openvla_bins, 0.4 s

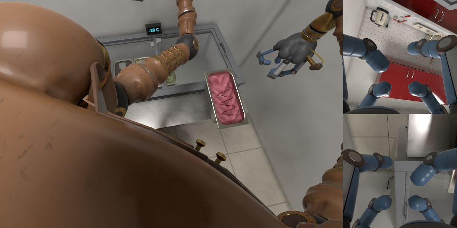R 495 -215 579, 0 36 93, -82 -53 21, 46, tips 0 -31 177, 34 0 132, 0 34 132, -34 0 132. L -226 -589 527, -86 42 27, 48 54 69, 46, tips 0 32 177, 34 0 132, 0 -34 132, -34 0 132. Head 35 69. Camera 1523, 0 -36 -93

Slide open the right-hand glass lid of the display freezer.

128 128 128 128 128 128 60 128 128 128 128 128 128 128 128 128 128 128 128 189 110 160 83 132 173 60 128 128 128 128 128 128 128 128 128 128 128 128 128 128
